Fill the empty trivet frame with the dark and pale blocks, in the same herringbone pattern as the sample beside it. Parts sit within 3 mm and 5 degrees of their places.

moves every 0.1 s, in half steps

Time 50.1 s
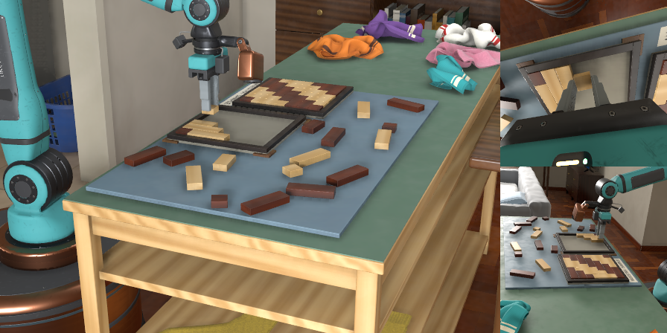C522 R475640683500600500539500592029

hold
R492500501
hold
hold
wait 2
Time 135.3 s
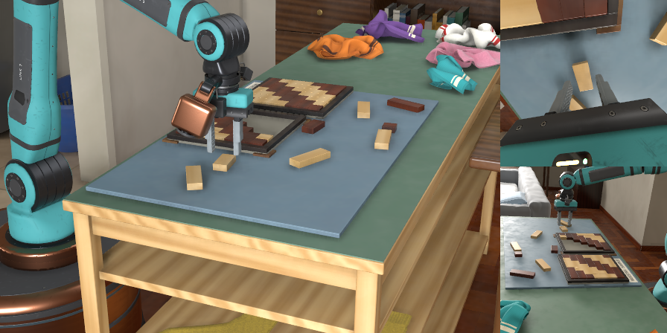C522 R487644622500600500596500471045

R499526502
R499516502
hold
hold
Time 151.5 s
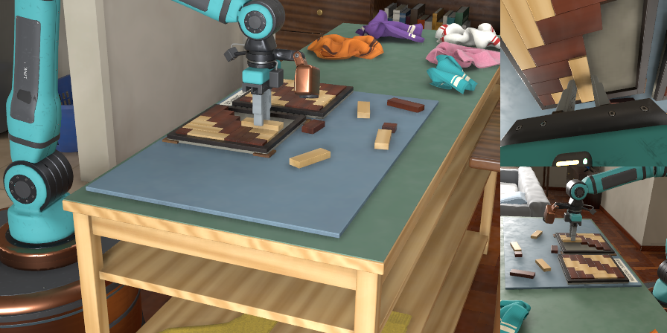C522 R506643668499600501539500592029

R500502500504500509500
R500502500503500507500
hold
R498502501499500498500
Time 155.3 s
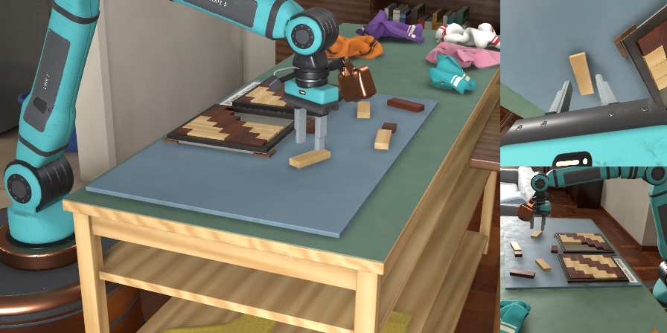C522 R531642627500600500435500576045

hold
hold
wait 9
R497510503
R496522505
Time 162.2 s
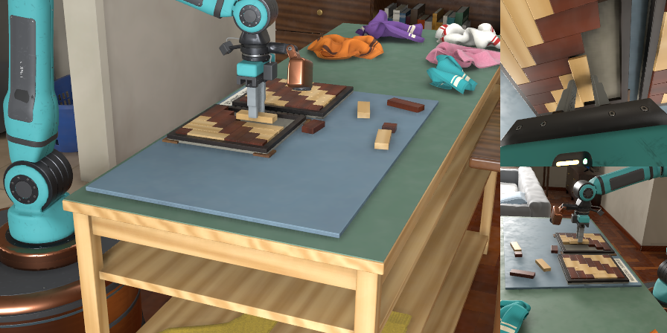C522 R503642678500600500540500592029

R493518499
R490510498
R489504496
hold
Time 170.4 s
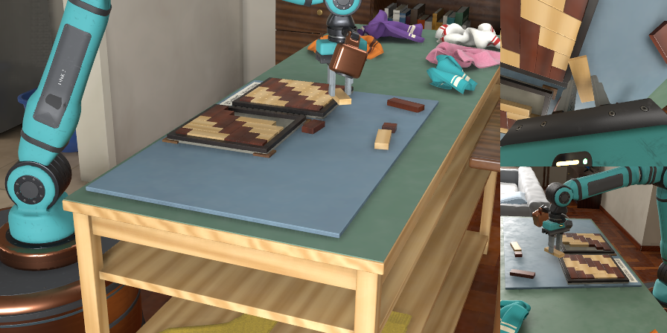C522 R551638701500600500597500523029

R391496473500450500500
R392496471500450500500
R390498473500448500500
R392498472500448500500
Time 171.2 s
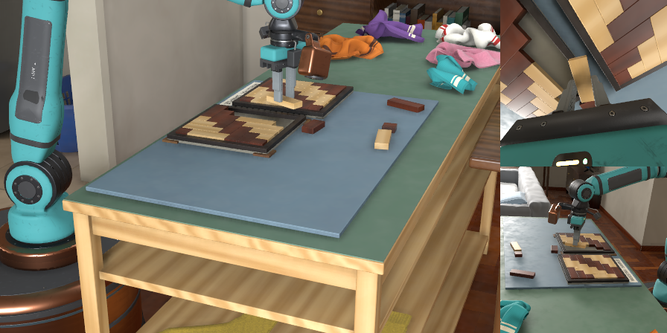C522 R519638693500600500573500569029

R401504474500448500500
R412508478500450500500
R432512483500456500500
R450516489500466500500
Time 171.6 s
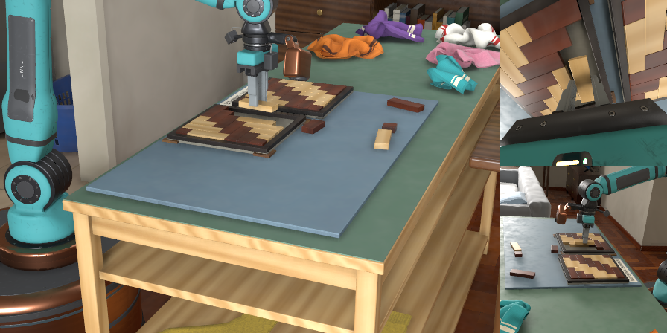C522 R503639689500600500548500588029

R471512493500478500500
R485506496
hold
hold
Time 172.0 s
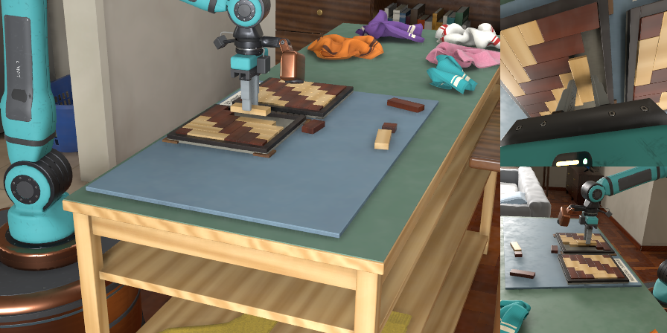C522 R500641688500600500539500592029

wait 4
R498504501
R496512502
R496520502
R496522502
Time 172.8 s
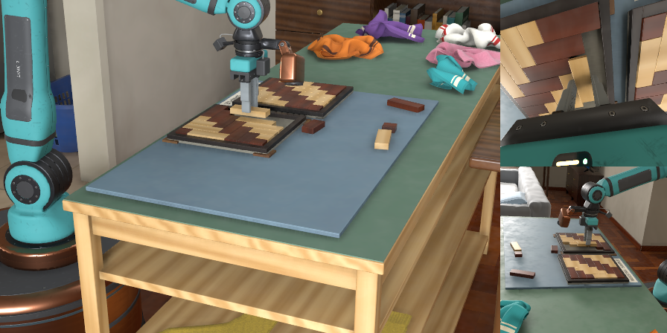C522 R499643688500600500540500592029

R493516499
R490510498
R489504496
R493500499
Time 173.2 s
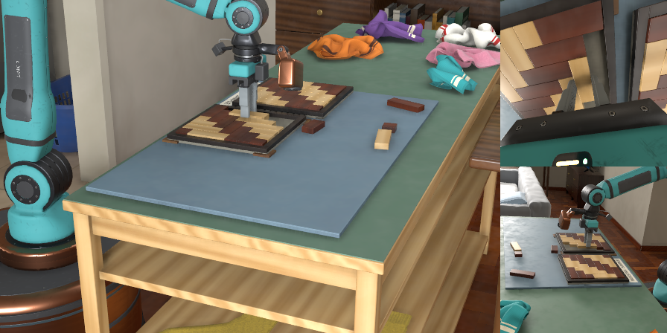C522 R499645687500600500540500592029

hold
hold
R496500500
R498500501
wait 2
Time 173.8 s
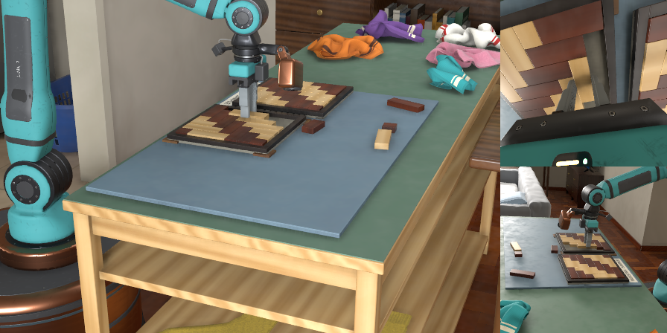C522 R499645687500600500540500592029

R498500501500500500516
R498498501
hold
hold
R498492501
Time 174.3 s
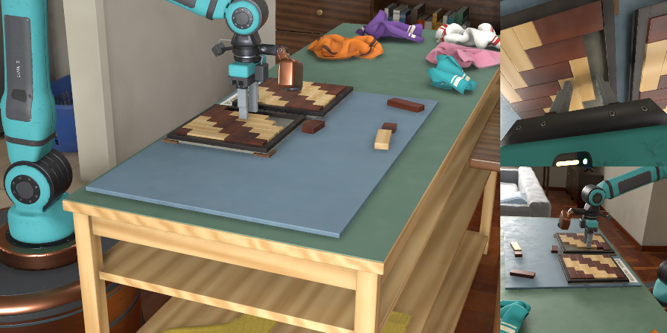C522 R499645688500600500540500592045

R498480501
R506470498500504500500
R517462493500514500500
R534464483500526500500
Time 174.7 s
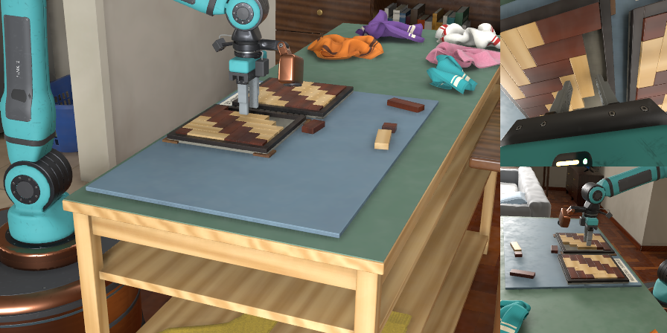C522 R499642687500600500541500591045

R555470475500538500500
R572480466500544500500
R586488460500548500500
R594494457500550500500
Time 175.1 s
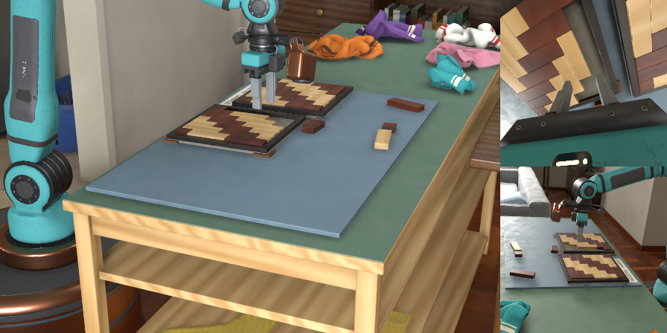C522 R509638683500600500560500580045

R599496455500550500500
R599498456500550500500
R600498453500550500500
R599498454498550499500
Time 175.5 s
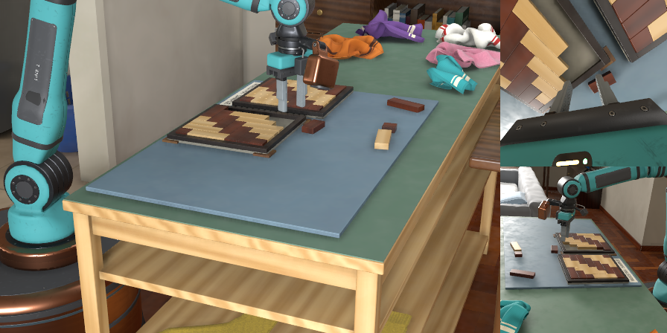C522 R525638676500600501580500560045

R599498455498550499500
R599498455498550499500
R601498455500550500500
R599498454500548500500
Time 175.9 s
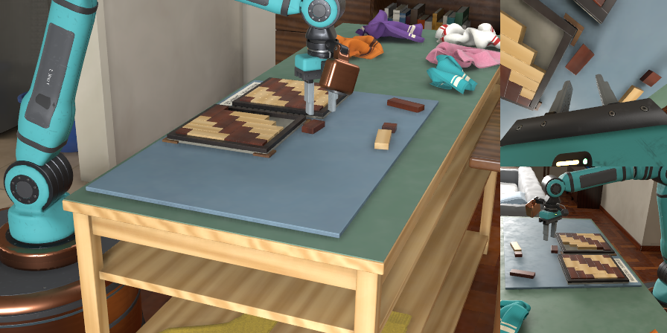C522 R541638668500600500593500536045

R599498455500548500500
R598500455500548500500
R600502454498550500500
R595506458498550500500
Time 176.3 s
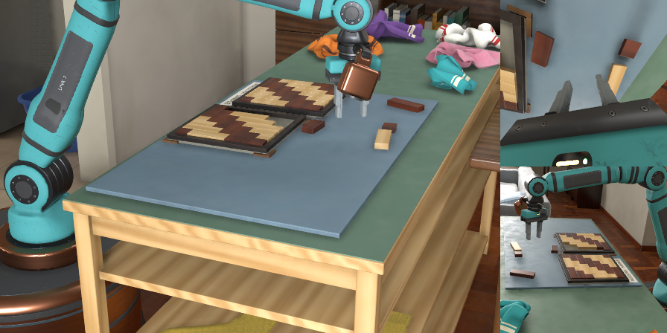C522 R557638661500600500599500510045

R586512461498550500500
R571516468500546498500
R553522476500538498500
R535520484500528498500
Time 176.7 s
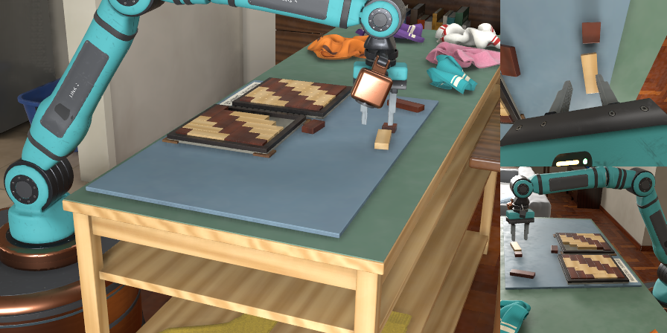C522 R570641655500600500599500484045

hold
hold
R500498502500502500500
hold
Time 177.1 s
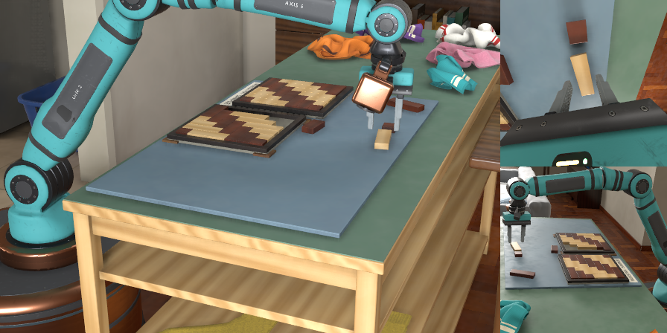C522 R572643654500600500597500477045

hold
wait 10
R499510502
R499522502
R499528502
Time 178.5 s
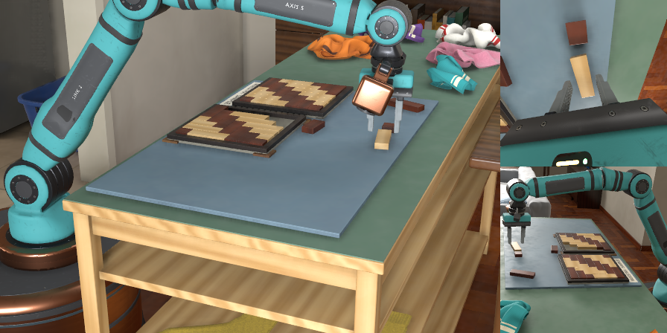C522 R572645654500600500597500477045

R499526502
R498516500
hold
hold
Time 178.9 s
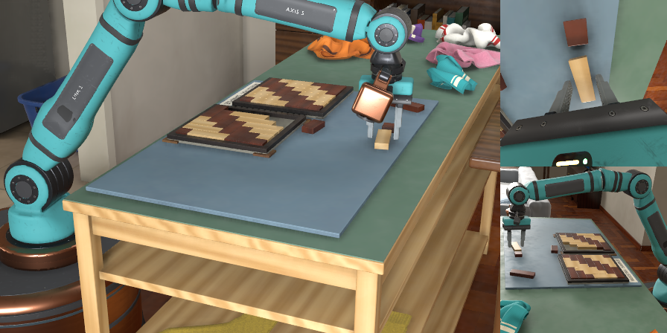C522 R572648654500600500597500477045

hold
hold
R499498502500500500460
R499498502500500500460
R499496502500500500465
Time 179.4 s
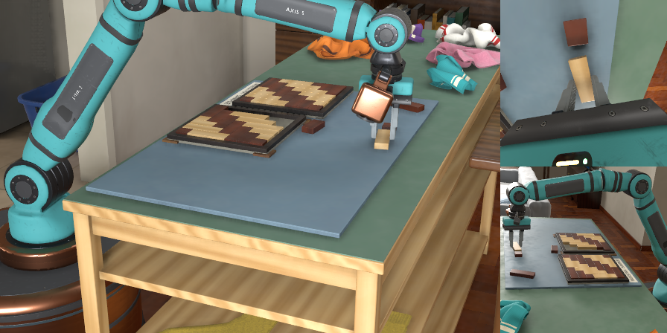C522 R572648654500600500597500477029

hold
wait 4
R498484500
R497470503500498500500
R485454508500490500500
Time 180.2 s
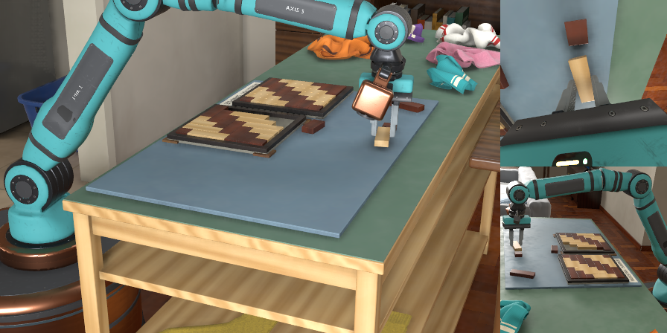C522 R572646654500600500597500478029

R471446517500480500500
R449450530500468500500
R430460540500460500500
R414474549500454500500
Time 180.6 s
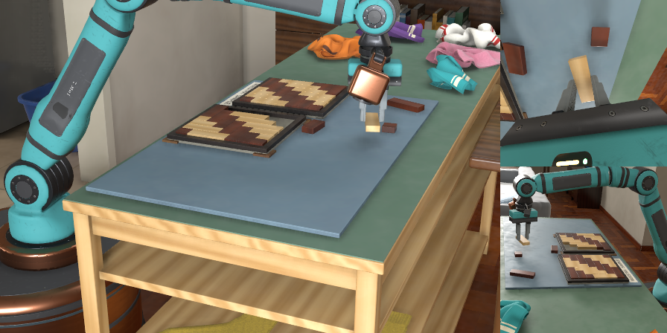C522 R564639659500600500600500495029

R402486555500452500500
R395492560500450500500
R393496561500450500500
R392496562500450500500
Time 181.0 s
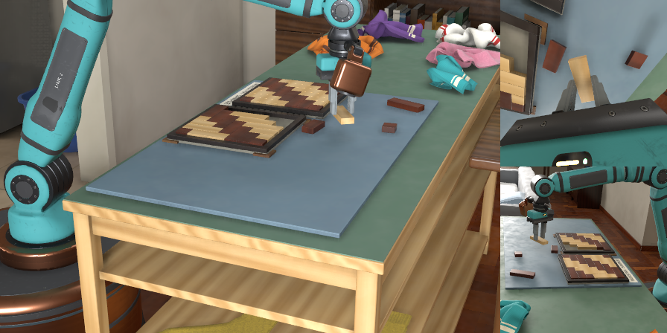C522 R548638668500600500598500522029

R393498562500450500500
R393498561500450500500
R394498560500450500500
R393496560500450500500
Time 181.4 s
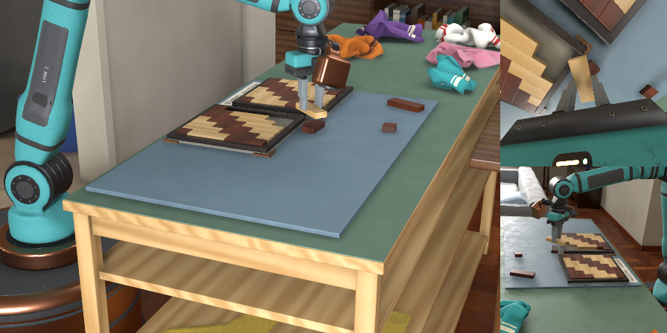C522 R532638677500600500588500547029

R392496561500450500500
R392496562500450500500
R391496561502450501500
R392498560502450501500
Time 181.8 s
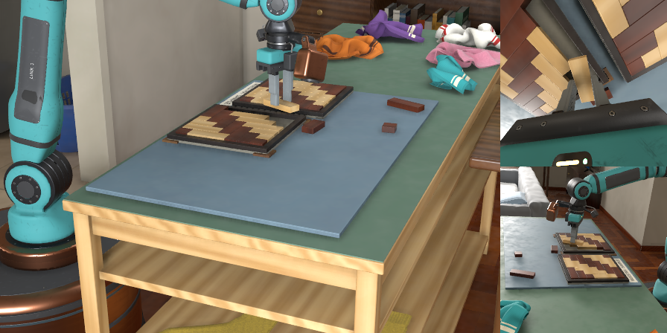C522 R515638687500600500572500570029

R394502561501450501500
R403506555500450500500
R415510548500452500500
R433512537500458500500
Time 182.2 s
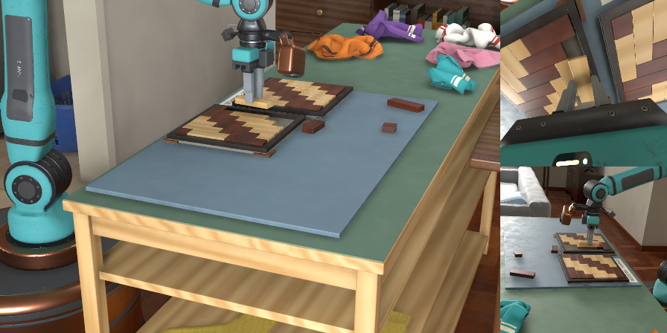C522 R500639695500600500550500586029

R450514526501468502500
R470510516501480502500
R484506508
R493502503500496500500
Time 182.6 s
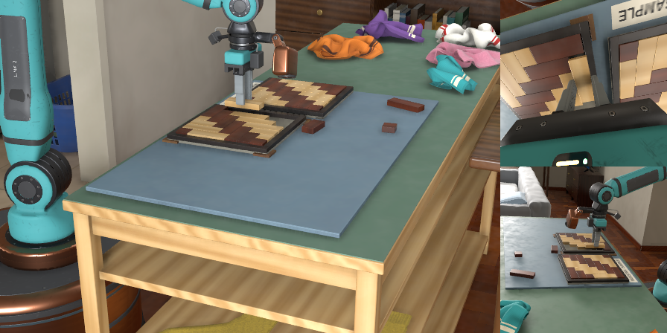C522 R496641698499600500540500592029

hold
hold
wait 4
R499502498
R499508498
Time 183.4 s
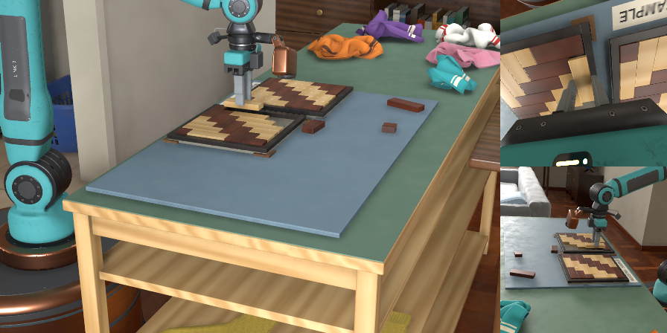C522 R496641698500600500540500592029

R499512498
R499512498
R495506498
R489502496
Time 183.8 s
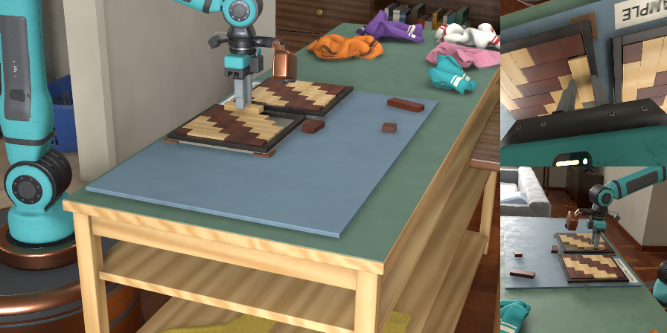C522 R495643697500600500540500592029

hold
R490498498
hold
hold
R498500501
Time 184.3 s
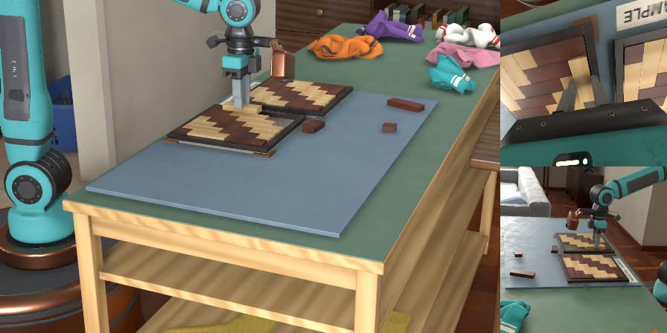C522 R495643697500600500540500592029

R500500500
R500504500
R500508500
R500510500
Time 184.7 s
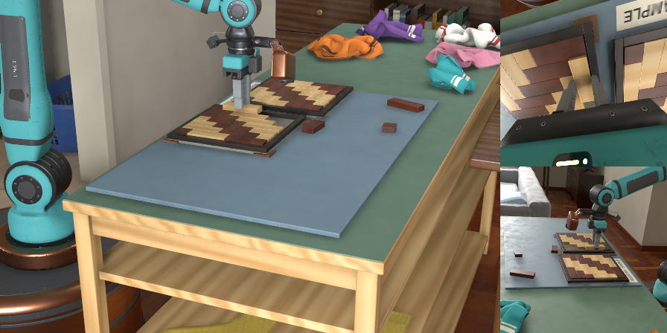C522 R495643697500600500540500592029

R499512503
hold
hold
hold
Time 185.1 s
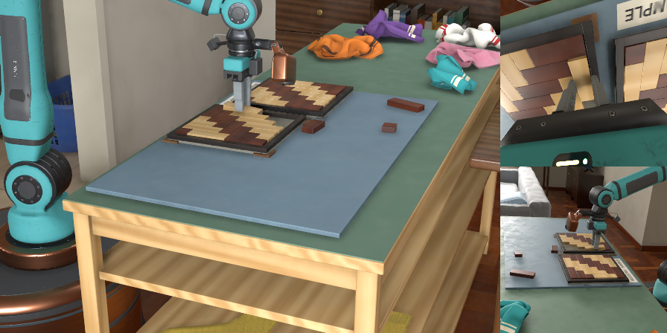C522 R495645697500600500540500592029

hold
R496502502499500498516
hold
R498502501
R500498500500500500500
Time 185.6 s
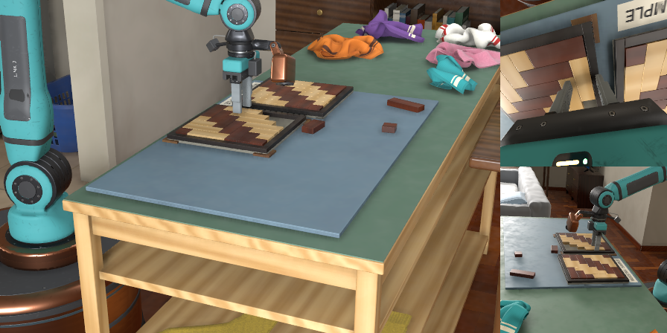C522 R495645698500600500540500592045

hold
R498490501
R498478501
R507466497500506500500
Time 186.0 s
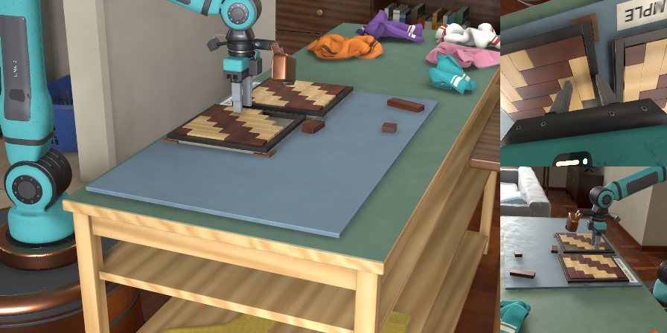C522 R495644698500600500540500592045

R523462492500516500500
R546466484500530500500
R568472480500542500500
R586482474500550500500
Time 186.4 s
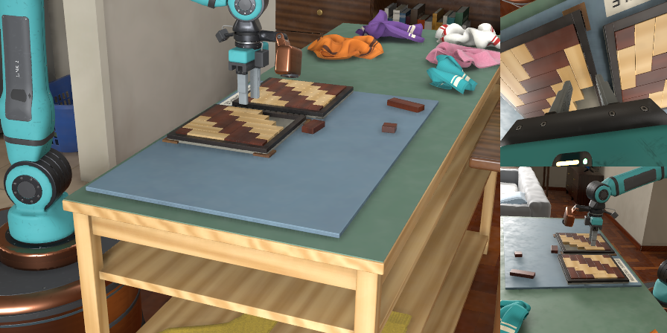C522 R501639696500600500551500586045

R599490472500552500500
R608496467500554500500
R612498467500554500500
R613498466499554499500
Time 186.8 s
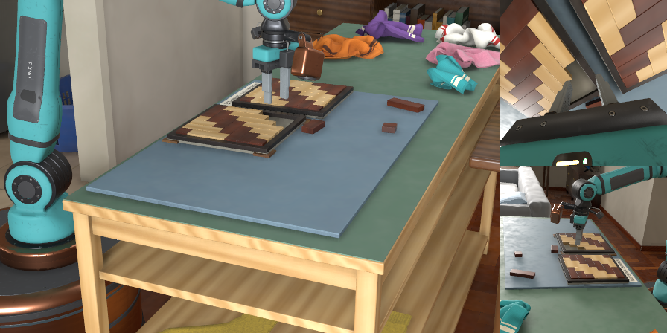C522 R517638691499600500573500568045

R613498466499552499500
R613498467498552499500
R613498466500552500500
R614498467500554500500
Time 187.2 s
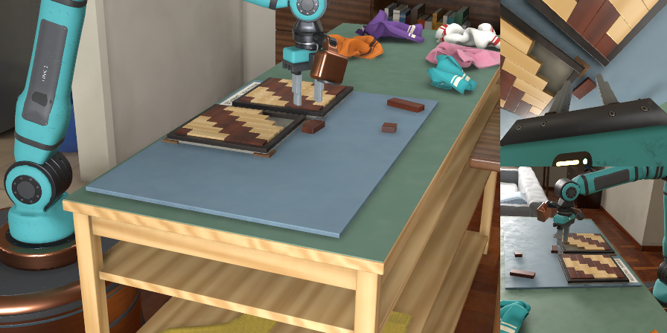C522 R535638686500600500590500544045

R612498466501554498500
R613498466499554497500
R614498465499554497500
R613500465500552500500
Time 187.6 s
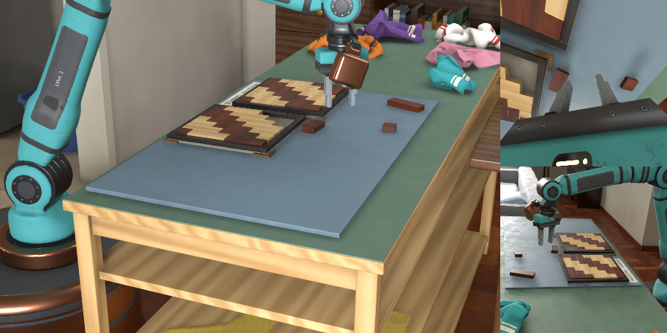C522 R553638680500600500599500516045

R614502467500552500500
R605508468500552500500
R594512473500554500500
R575518477500548498500
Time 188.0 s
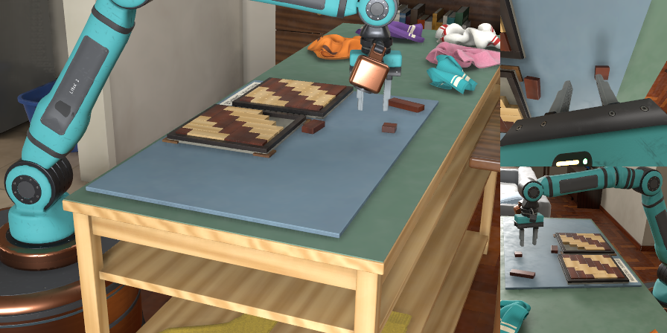C522 R570639675499600500599501487045

R556522484500540498500
R535518491500526498500
R517510495
hold
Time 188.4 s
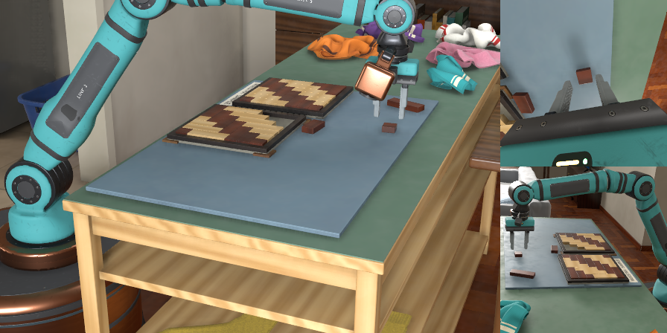C522 R578642673500600500595500469045

hold
hold
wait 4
R498512501500502500500
R501524502
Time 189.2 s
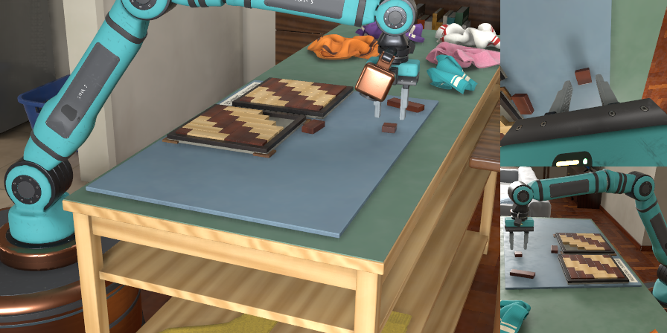C522 R578643673500600500595500468045

R501532502
R501528502
R498516501
hold
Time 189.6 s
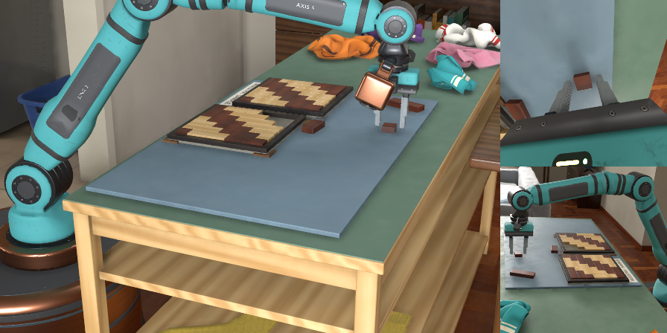C522 R579648673500600500595500468045

hold
hold
R498498501500500500460
R498498501500500500460
R498498501500500500460
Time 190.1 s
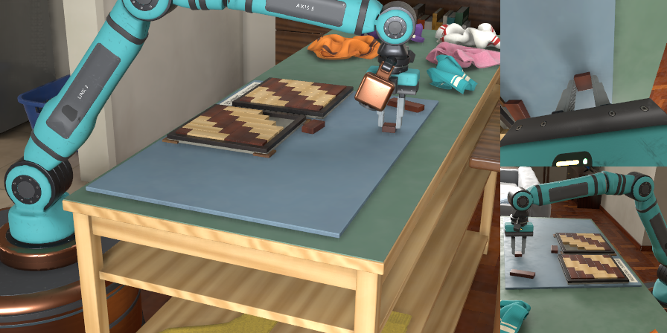C522 R578648673500600500595500468029

R498498501500500500471
hold
R498496501
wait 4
R498484501
R496470501
R481454506
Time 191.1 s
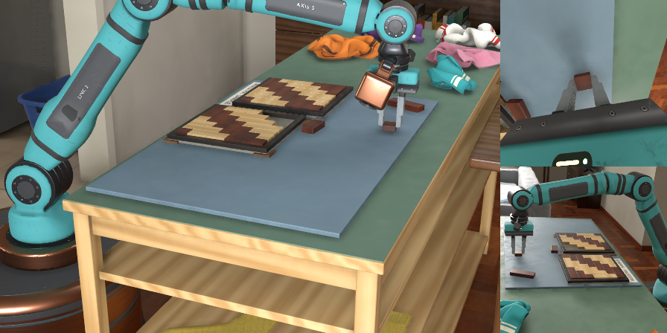C522 R578647673500600500595500468029

R462446511500502500500
R432450519
R407458526500504500500
R384474532500504500500
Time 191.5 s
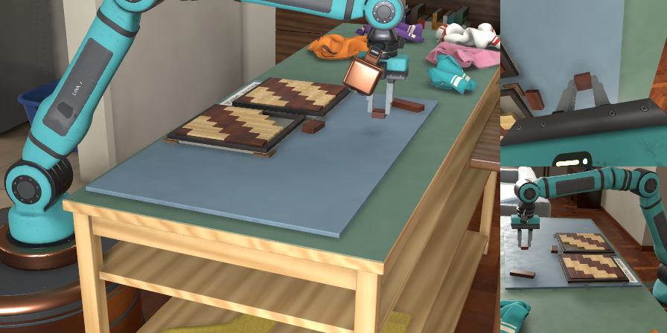C522 R571639675500600500594500467029

R368484536500504500500
R360492538500504500500
R357496540
R357498541500504500500
